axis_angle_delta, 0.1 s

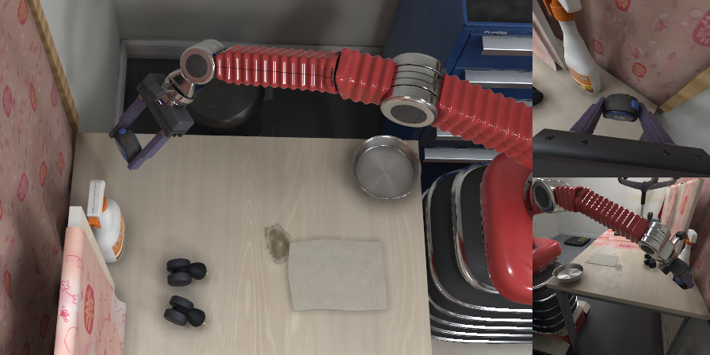R 941 -87 104, 60 37 -71, 53 -85 0, 72. Camera 723 661 1800, -4 -38 -93, -100 -1 5

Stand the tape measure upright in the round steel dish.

position: -3.5 0.1 0.9; rotation: 0.00 0.01 1.00 2.5; gripper: 6.2
